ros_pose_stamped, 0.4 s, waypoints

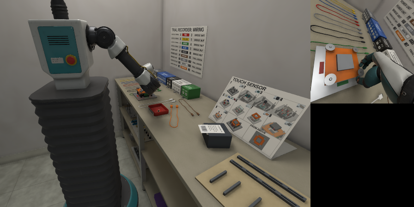R 422 -455 77, 0 -1 -100, 91 -41 1, 32, tips 15 23 124, 24 70 126, 6 70 126, -10 40 66, -21 39 60. Base. Camera -892 -301 534, 90 -13 -41, -15 -99 -1
pose: {position: {x: 0.4224, y: -0.4545, z: 0.0770}, orientation: {x: 0.839, y: 0.544, z: -0.001, w: 0.005}}
gripper: {position: 0.0317}
thumb: {thumb_x: 0.0154, thumb_y: 0.0233, thumb_z: 0.1244}
index: {index_x: 0.0236, index_y: 0.0702, index_z: 0.1255}
middle: {middle_x: 0.0059, middle_y: 0.0698, middle_z: 0.1256}
ring: {ring_x: -0.0097, ring_y: 0.0404, ring_z: 0.0661}
little: {little_x: -0.0213, little_y: 0.0386, little_z: 0.0599}
base: {forward: 0.0000, left: 0.0000, turn_left: 0.000}

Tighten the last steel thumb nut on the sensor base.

pose: {position: {x: 0.4207, y: -0.4559, z: 0.0781}, orientation: {x: 0.611, y: 0.792, z: 0.003, w: -0.001}}
thumb: {thumb_x: 0.0153, thumb_y: 0.0230, thumb_z: 0.1250}
index: {index_x: 0.0236, index_y: 0.0697, index_z: 0.1255}
little: {little_x: -0.0211, little_y: 0.0386, little_z: 0.0600}
base: {forward: -0.0001, left: 0.0001, turn_left: 0.000}
